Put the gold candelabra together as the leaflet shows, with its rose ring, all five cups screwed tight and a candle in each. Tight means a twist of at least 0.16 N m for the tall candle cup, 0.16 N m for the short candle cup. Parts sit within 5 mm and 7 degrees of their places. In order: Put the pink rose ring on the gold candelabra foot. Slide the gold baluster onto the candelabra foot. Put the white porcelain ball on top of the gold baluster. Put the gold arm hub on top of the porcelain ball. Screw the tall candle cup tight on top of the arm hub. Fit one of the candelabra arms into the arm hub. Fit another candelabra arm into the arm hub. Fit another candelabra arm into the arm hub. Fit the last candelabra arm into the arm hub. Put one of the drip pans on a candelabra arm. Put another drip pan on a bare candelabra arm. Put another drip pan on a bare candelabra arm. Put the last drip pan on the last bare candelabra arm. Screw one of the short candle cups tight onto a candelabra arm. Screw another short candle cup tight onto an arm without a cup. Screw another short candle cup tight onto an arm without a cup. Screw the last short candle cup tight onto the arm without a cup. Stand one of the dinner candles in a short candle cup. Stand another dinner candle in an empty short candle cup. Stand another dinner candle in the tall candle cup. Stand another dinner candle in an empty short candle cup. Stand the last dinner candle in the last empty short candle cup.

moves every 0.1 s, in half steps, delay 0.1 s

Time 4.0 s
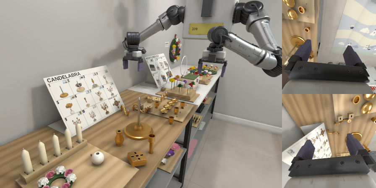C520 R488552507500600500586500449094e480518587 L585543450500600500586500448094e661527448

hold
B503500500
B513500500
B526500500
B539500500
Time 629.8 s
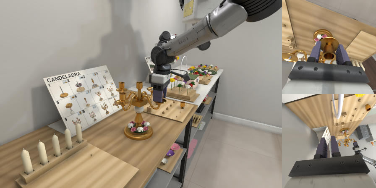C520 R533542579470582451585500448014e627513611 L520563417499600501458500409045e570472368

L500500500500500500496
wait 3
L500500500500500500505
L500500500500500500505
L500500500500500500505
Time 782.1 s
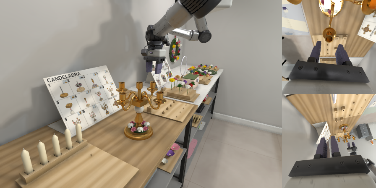C520 R533525579470582451585500448014e627497611 L515543455499600498425500566044e539469382

R500498500
R500496500 L500496500
R500494500e500494502 L500492500e500494500
R500492500 L500492500
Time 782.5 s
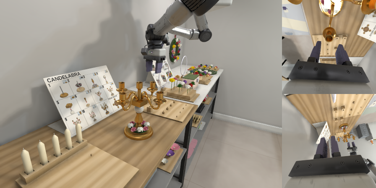C520 R533525579470582451585500448014e627496611 L515542455499600498425500566044e539468382

R500492500e500488500 L500492500e500490500
R500492500 L500492500
R500490500e500488498 L500490500e500490500
R500490500 L500490500
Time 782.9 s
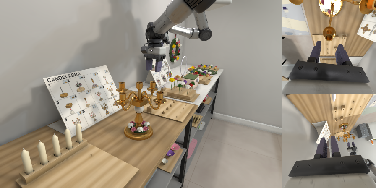C520 R533523579470582451585500448014e627494611 L516541455499600498425500566044e539466383

R500488500e500488498 L500488500e500488500
R500490500 L500490500
R500490500e500488500 L500490500e500490500
R500494500 L500494500
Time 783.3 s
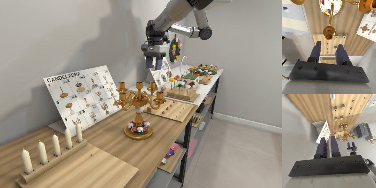C520 R533521579470582451585500448014e627492611 L516539455499600498425500566044e539465382

R500494500 L500494500
R500496500e500494498 L500496500e500494500
hold
R500498500 L500498500
